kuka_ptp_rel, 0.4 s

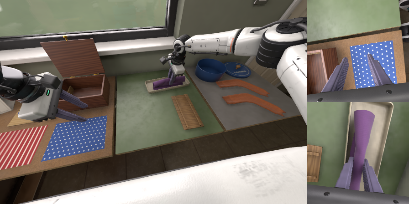R joints 98 25 -120 62 -76 60 -61, 643 -215 52, 21 2 -98, 97 9 21, 23. L joints 119 66 -115 127 -85 69 -30, 411 229 151, 21 -17 -96, -98 -3 -21, 50. Torso joints 309. Base. Head -10 52. Camera 144 -13 501, 61 -11 -79, -17 -98 0

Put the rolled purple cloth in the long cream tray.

R: PTP_REL {A1 -0.92, A2 -1.28, A3 0.49, A4 -2.99, A5 0.22, A6 -0.03, A7 -1.43}
R: GRIP(20.9)
